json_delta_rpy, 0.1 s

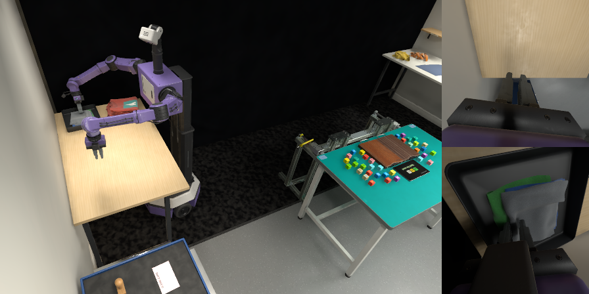R 504 -495 847, 4 33 -94, 11 94 33, 20. L 576 363 1096, 0 0 -100, -96 29 0, 16. Base. Camera 761 1651 2219, -47 -60 -65, -83 56 8

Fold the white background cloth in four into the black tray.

{"right": {"position": {"x": -0.4, "y": -4.1, "z": 3.1}, "rotation": {"roll": -1.8, "pitch": 0.0, "yaw": 0.0}}}
